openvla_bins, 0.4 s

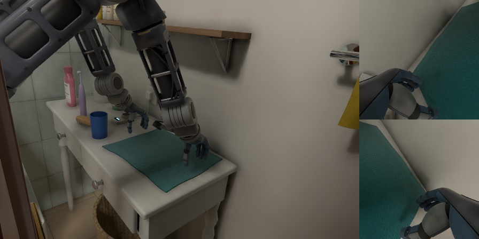R 42 125 732, -7 92 39, 63 -26 73, 55, tips 12 6 105, 18 73 106, 3 73 105, -10 74 102. L -166 35 907, -7 92 39, -72 22 -65, 54, tips 13 -6 105, 18 -73 105, 3 -73 105, -10 -73 102. Camera 1200, 8 -92 -38

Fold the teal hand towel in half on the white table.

125 153 138 128 128 128 175 128 128 128 128 128 128 128 128 128 128 128 128 126 153 139 128 128 128 173 128 128 128 128 128 128 128 128 128 128 128 128
